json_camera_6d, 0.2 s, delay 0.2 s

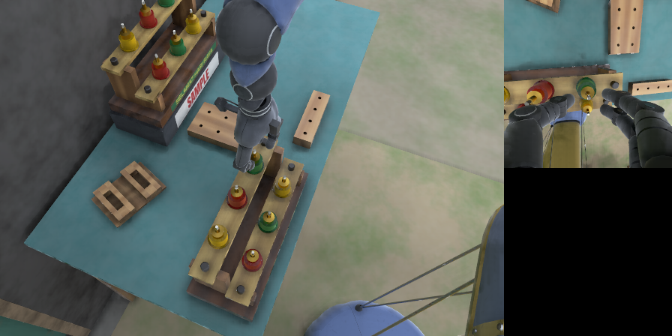R 11 -37 835, 3 42 91, 49 -80 35, 45, tips 0 -35 177, 15 33 178, -15 33 178. Base. Camera 944, 2 -50 -86
{"arm": {"position": [0.011, -0.037, 0.835], "rotation": [-0.870, -0.434, 0.232, 0.491, -0.798, 0.350], "gripper": 0.045, "thumb": [0.000, -0.035, 0.177], "index": [0.015, 0.033, 0.178], "middle": [-0.015, 0.033, 0.178]}, "base": [0.000, 0.000, 0.000]}

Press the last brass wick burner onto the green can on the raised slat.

{"arm": {"position": [0.039, -0.045, 0.769], "rotation": [-0.870, -0.435, 0.232, 0.492, -0.797, 0.350], "gripper": 0.045, "thumb": [0.000, -0.035, 0.177], "index": [0.015, 0.033, 0.178], "middle": [-0.015, 0.032, 0.178]}, "base": [0.000, 0.000, 0.000]}
